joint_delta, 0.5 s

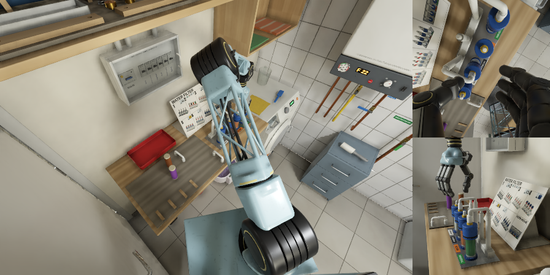R joints -13 60 -43 80 45 57 82, 832 -170 260, 0 0 -100, -53 -85 0, 67, tips 0 -46 176, 30 43 178, 0 44 178, -30 43 178. Torso joints 779. Camera 14 190 1044, 61 -12 -78, -19 -98 0

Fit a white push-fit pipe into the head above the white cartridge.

R518421607595396412023499i500500500m500500500r500500500 T501
